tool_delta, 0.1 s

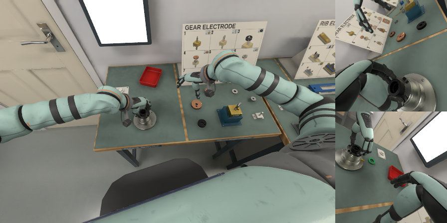R 95 453 370, 0 100 0, -79 -1 62, 81, tips 13 -10 103, 20 89 104, 6 89 105. L -101 527 308, 0 100 1, -70 1 -72, 37, tips 9 -14 104, 21 -64 105, 5 -64 105. Base. Head -17 56. Camera 1426, 2 86 51, 100 -2 0

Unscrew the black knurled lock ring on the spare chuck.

R500500500t500500500 L497499498501501546503t503501500i499496500m500499500 B500500500 E501500
